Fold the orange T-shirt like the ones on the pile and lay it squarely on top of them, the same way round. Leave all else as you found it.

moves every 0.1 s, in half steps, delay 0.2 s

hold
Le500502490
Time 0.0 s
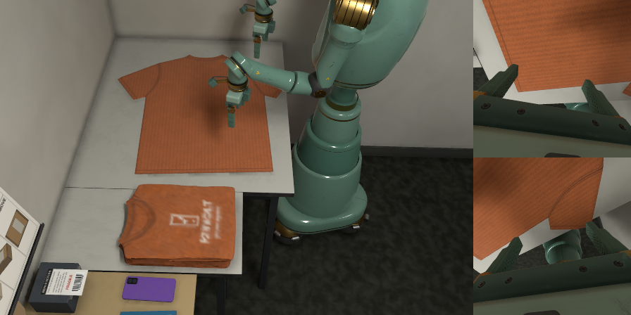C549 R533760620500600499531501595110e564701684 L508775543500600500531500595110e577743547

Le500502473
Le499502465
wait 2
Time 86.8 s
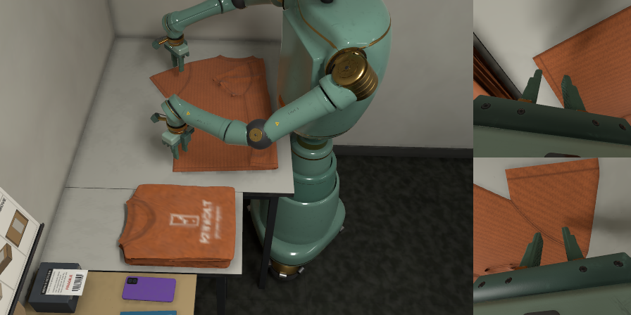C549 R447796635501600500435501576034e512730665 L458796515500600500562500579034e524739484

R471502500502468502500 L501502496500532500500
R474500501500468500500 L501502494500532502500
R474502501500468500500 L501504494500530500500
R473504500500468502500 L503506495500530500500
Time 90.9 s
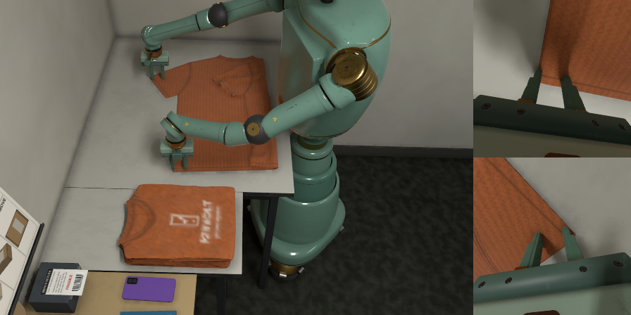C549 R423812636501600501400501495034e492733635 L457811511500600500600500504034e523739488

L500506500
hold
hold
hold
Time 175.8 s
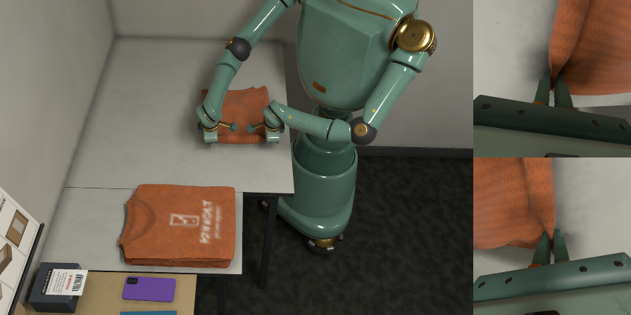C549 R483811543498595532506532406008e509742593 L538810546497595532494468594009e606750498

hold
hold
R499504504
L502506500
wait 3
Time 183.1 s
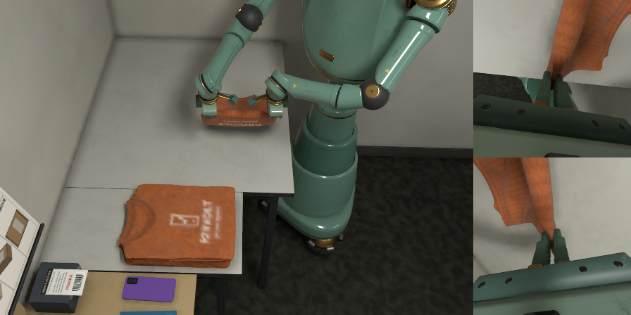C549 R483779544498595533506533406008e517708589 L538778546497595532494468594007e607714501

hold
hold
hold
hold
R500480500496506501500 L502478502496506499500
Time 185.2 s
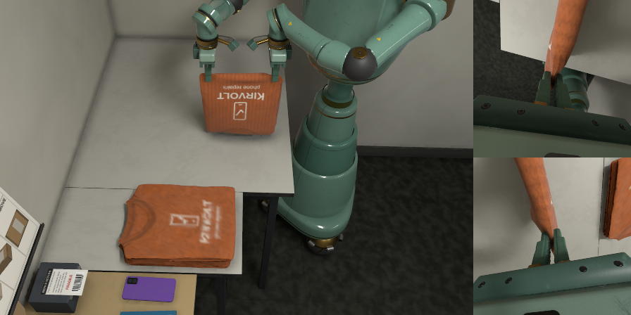C549 R483738544499600496500496400008e502706614 L538737546500600495500505600007e588683495

R502448498478504501500e498504519 L503450487476504501500e483442514
R503456495478504501500 L503458483478504501500
R505464493478506501500 L502466479478506501500
R502468491478508501500 L502470473478508501500
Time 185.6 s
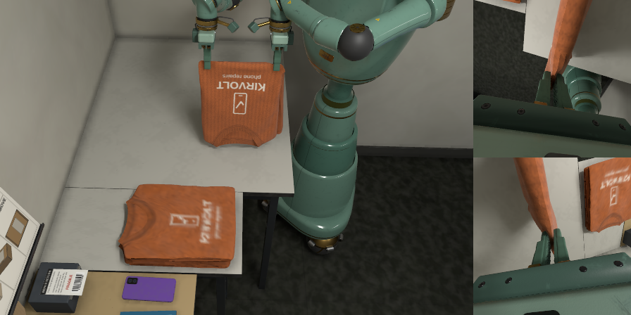C549 R483725544498598478498478402008e499705619 L538724544499597477503523597007e583668498

R502470491478510503500 L504470471478510501500
R504472491478512503500 L503472467478512501500
R506474489480514502500 L502474463478514503500
R508476488480516502500 L502476461480516502500
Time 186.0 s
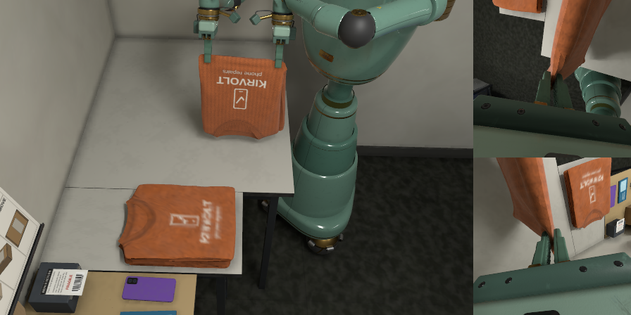C549 R483717542495592461492460409008e501707622 L539717538496592460509540591007e582658499

R507476486480516504500 L503476458480516502500
R508478488480516504500 L503478458478516505500e513490483
R508480488478516505500e526528497 L501480459478516505500e515494483
R508486488481516506500 L500484459480516504500
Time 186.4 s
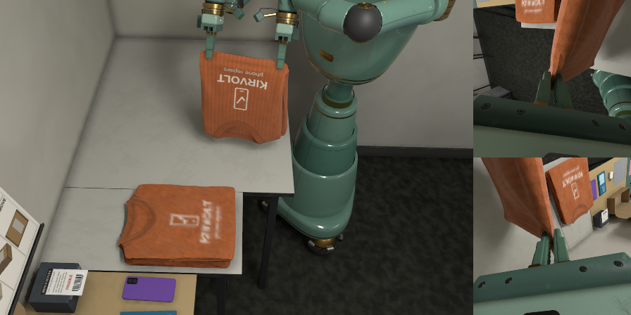C549 R485712540488585449482447417008e503711623 L539712529489585448518553583007e583653497

R510490488483518506500 L500486459481516506500
R510492488483518506500 L500488461481516506500
R510492490481516508500 L500492463483516506500
R510492492483514508500 L498492464483516506500
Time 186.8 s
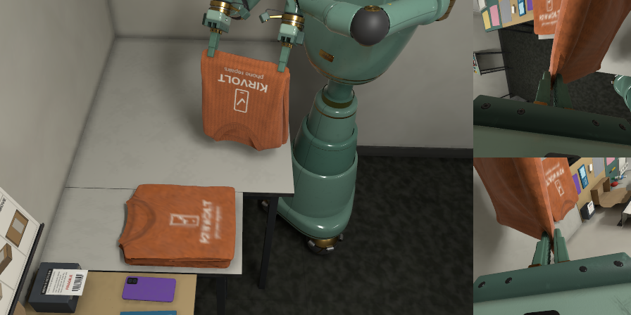C549 R486709537479578441475437426008e508717623 L539709521480577440525564573007e587652493

R510494492483514508500 L498492464483514508500
R510494492483516508500 L496494464483514508500
R510494492486516509500 L496494464483516508500
R512496491486516509500 L497496466486516509500e532536469
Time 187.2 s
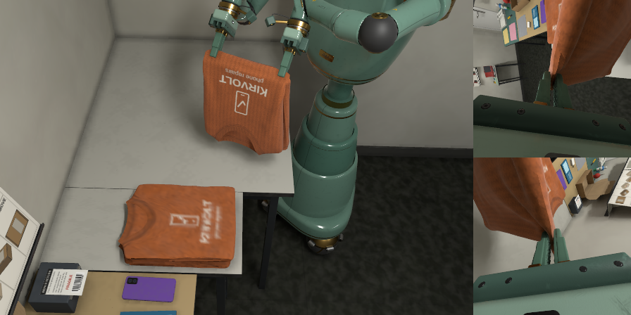C549 R488708535469568434471427438008e514722623 L539708513469568434529573562007e591654488

R514496491486516509500e534522495 L497496466486516509500
R515496493488516509500e533524491 L497496468486516509500
R513498493487514507500 L498496470487514507500
R512494491488514509500 L496492470488514509500
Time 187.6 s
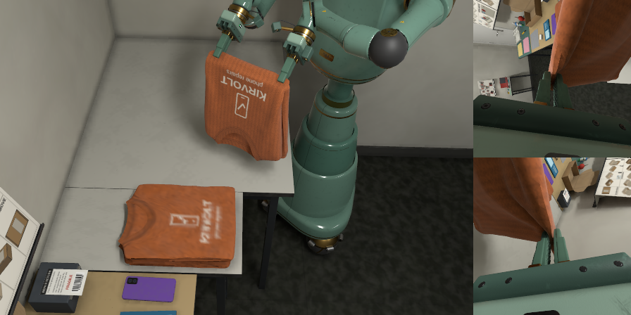C549 R491707533455558432469418451008e521726623 L539707505456558431531582548007e598660482

R513496493490516508500 L496496470488516509500
R514496491490516508500 L496498470488516509500
R514498491490514508500 L496498470490514508500
R512500491491514508500 L496500472491514508500
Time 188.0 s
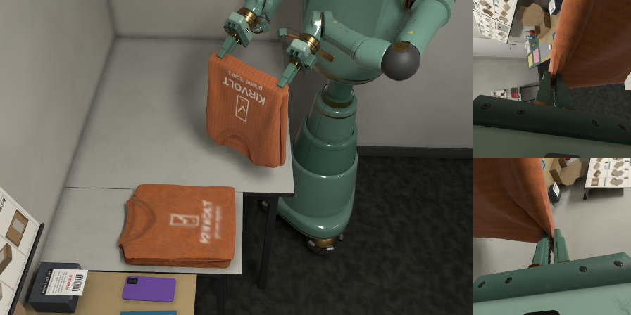C549 R493707532446550432469413460007e527730621 L538707499447550432531587539007e606666476

R511498494491514508500 L497498474491514508500
R513498493491512508500 L497498474491514508500
R513498493493512508500 L497500478491512508500
R509498496495508505500 L498498488
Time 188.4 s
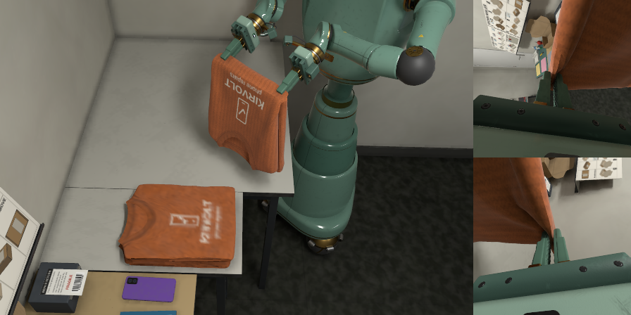C549 R497706530435541436471409471007e532732620 L537707492436541435529591529007e614666472

L499498496498502502500
hold
hold
hold
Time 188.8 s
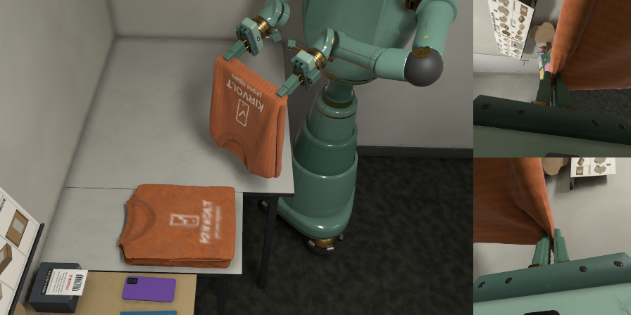C549 R498706529431538438472407474007e535733619 L536707490432538437528593525007e618665470

hold
hold
hold
hold
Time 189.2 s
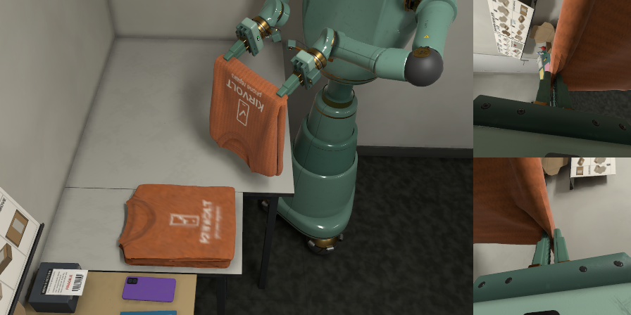C549 R498706529431538438472407474007e534733619 L536707490432538437528593525007e618665470

hold
hold
hold
hold
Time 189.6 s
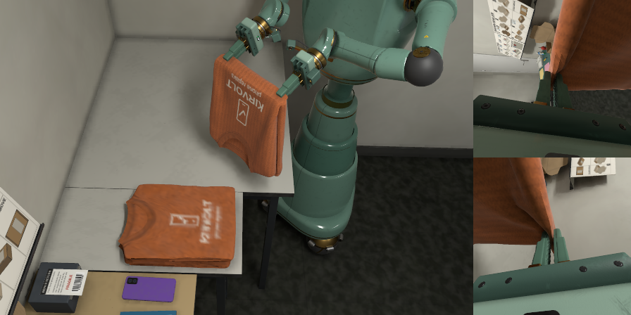C549 R498706529431538438472407474007e534733619 L536707490432538437528593525007e618665470

hold
hold
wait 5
B501503498
B504511492
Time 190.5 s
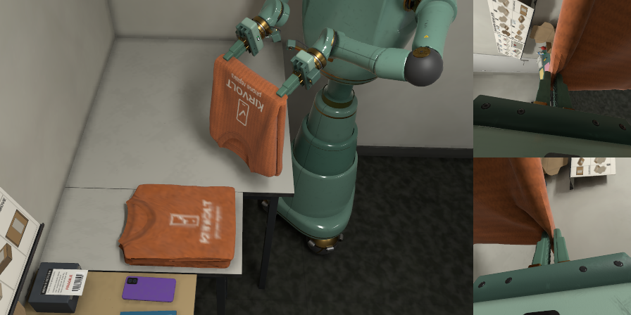C549 R498706529431538438472407474007e534733619 L536707490432538437528593525007e618665470

B507520485
R503500493 B510529478
B514538471
B517546465
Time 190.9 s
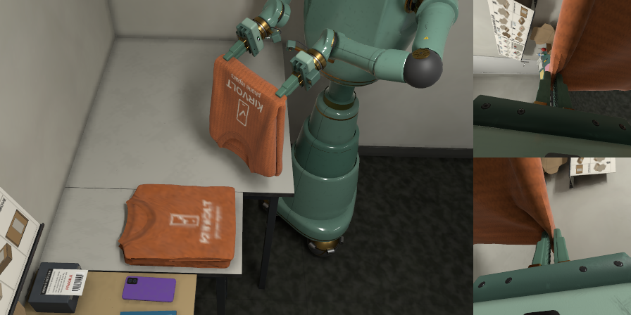C549 R498706528430538439471407475007e537733616 L536707488431538438529593524007e617665466

B519552460
B521557456
B523561453
B524563452
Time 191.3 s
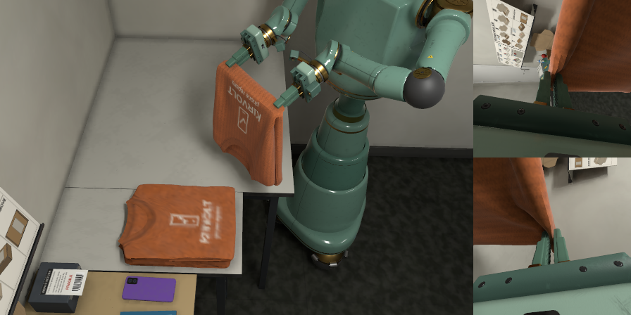C549 R500706521424538447469407478007e547733605 L533707477425538446531593522007e612665447

L500500498498502500500 B524564451
B524564451
B523561453
B522558456
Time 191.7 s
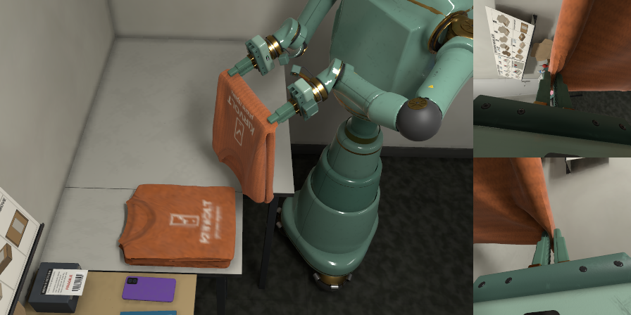C549 R501706510417538458466407483007e560733587 L528707462418537457533593517007e601665421

B520552460
B517546465
B514538471
B511530477
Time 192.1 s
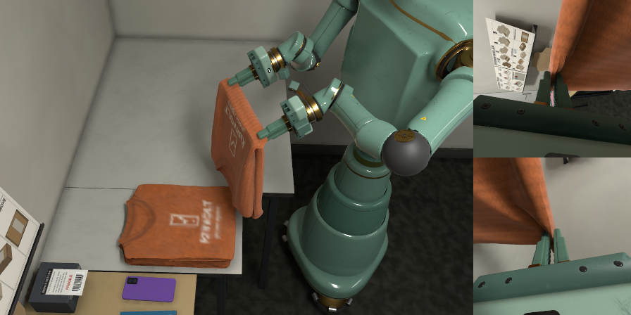C549 R501706500412538470464407487007e569733568 L521707448412537469535593512007e588665399

B507521484
B504512491
B503506495
B505510493
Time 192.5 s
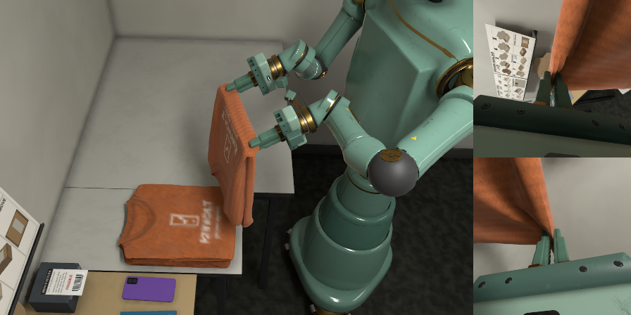C549 R500706495411538476464407490007e573733558 L516707442410537475536593509007e580665388

B510519487
B515529480
B520539474
B524545469
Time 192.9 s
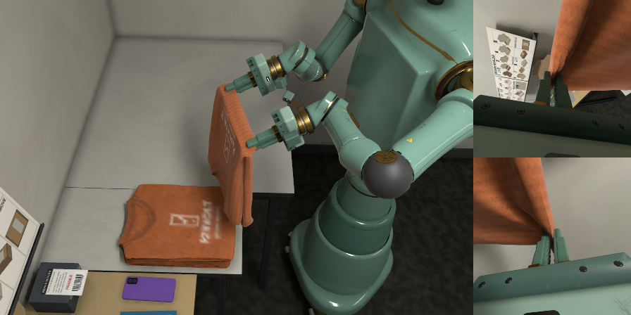C549 R499706494410538478463407491007e574733554 L514707441410537478536593508007e576665383

L500498498500500500500 B526549465
B528552463
B528552464
B526550466
